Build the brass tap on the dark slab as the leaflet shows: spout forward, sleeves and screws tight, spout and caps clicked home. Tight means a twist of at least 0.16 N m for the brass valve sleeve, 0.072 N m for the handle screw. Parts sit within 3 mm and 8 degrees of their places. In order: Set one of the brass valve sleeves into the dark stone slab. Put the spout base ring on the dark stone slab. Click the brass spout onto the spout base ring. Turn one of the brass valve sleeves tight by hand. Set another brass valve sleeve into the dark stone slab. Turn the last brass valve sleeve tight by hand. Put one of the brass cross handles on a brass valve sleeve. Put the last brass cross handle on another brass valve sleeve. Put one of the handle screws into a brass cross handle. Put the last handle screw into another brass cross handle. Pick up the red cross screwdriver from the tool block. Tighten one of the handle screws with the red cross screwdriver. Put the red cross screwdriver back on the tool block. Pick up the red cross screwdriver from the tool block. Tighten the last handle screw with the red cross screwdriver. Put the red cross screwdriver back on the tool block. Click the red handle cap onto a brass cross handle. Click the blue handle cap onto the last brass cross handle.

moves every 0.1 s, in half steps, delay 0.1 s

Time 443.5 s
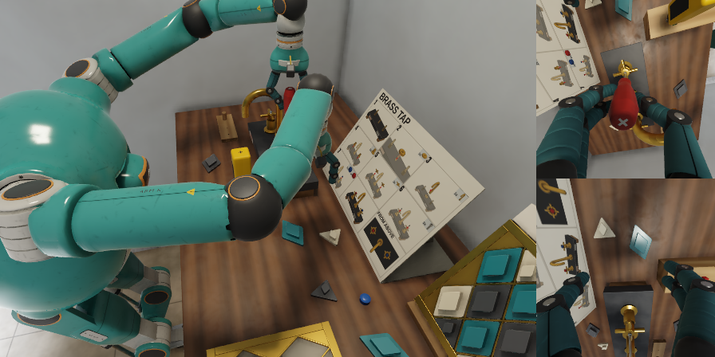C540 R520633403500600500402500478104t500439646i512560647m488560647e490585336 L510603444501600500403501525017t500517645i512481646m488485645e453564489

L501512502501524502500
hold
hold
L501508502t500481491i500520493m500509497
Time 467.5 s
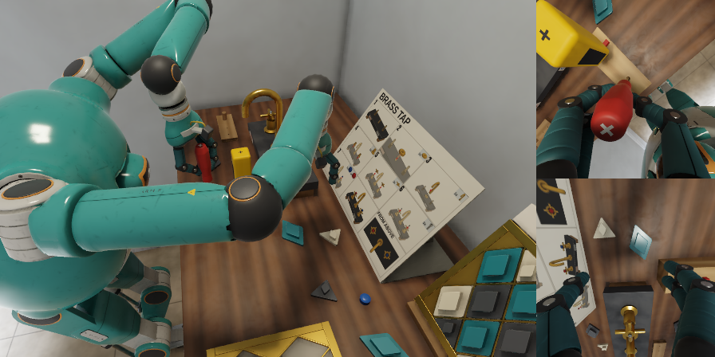C540 R520634403500600500402500478104t500439646i512560647m488560647e490585336 L457623406518598501441511420005t500510643i512479647m488495643e452554479

L503508501
L501508502
L501508502
Lt500485492i500535481m500499500
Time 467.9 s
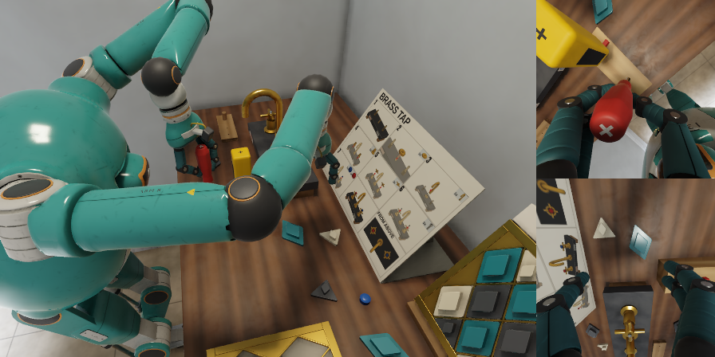C540 R520634403500600500402500478104t500439646i512560647m488560647e490585336 L457624406518598501442511420005t500510642i512479647m488495643e452554479

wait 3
L498506501
L497506499
L497504499
hold
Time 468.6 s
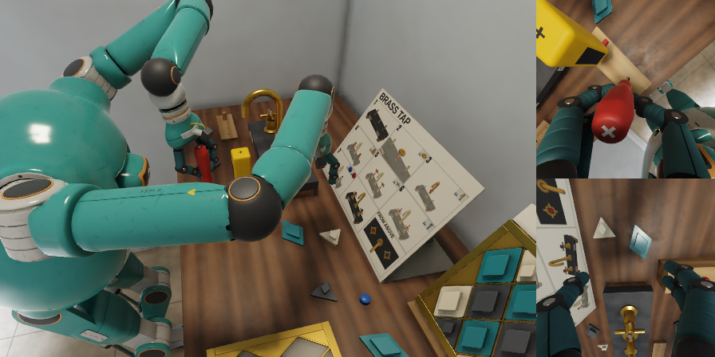C540 R520634403500600500402500478104t500439646i512560647m488560647e490585336 L456624406518598501442511420005t500510642i512480646m488496643e453554479

hold
L500506500
L499508498
L497512499
L500514500
L501518502t500484494i500533483m500498502
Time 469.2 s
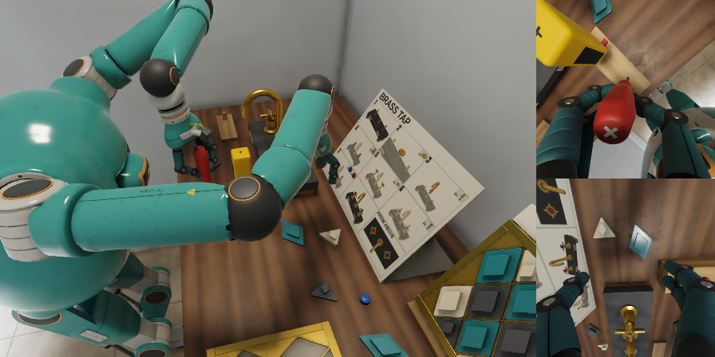C540 R520633403500600500402500478104t500439646i512560647m488560647e490585336 L456624406518598501442511420005t500510642i512480646m488496643e453554479

L502522503
L502524503t500481490i500525491m500508495e503506498
L501528502
L499526503t500480489i500525492
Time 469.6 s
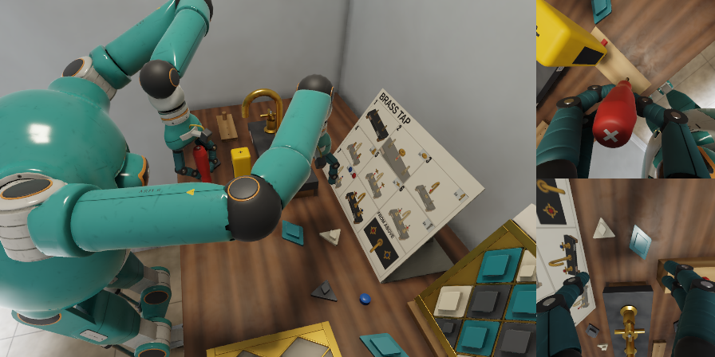C540 R520634403500600500402500478104t500439646i512560647m488560647e490585336 L456626406519598500442511420001t500507642i512481645m488498642e453554478

L497522502t500485492
hold
L498522501
hold
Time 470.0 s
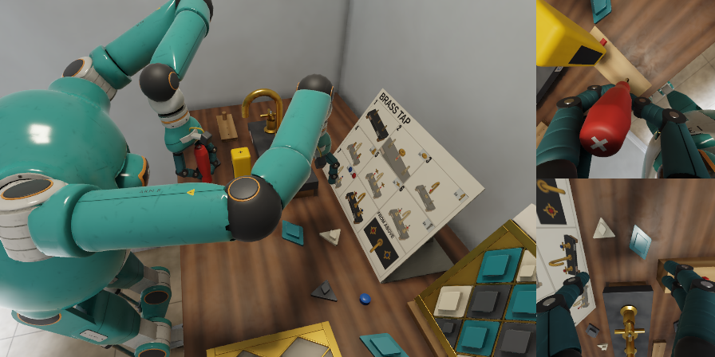C540 R520633403500600500402500478104t500439646i512560647m488560647e490585336 L456626405520598500442512420000t500506640i512480646m488499641e453554478

L499522503
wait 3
L499520503
L499518503
L501516502
L501512502
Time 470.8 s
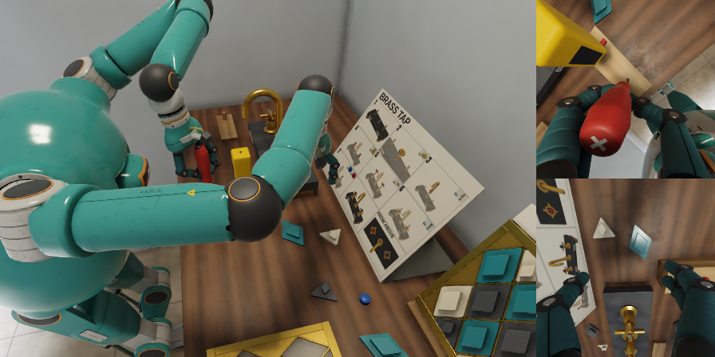C540 R520634403500600500402500478104t500439646i512560647m488560647e490585336 L457626405520598501442512420000t500506640i512480646m488499641e453554478

L499510503
L498506504
L498504501
L498502501
